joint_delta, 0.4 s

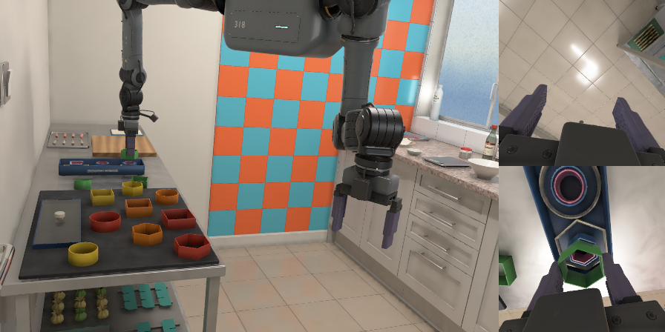R joints 1 93 -102 88 11 6 124, -19 -649 87, 0 1 -100, -55 -84 -1, 55. L joints -16 -4 29 123 14 -107 -43, 274 420 190, 0 0 -100, 0 -100 0, 94. Torso joints 667. Base. Camera 1080 726 524, -78 -57 -26, -61 79 9

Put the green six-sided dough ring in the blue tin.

R499474501475498495508497 B500500500
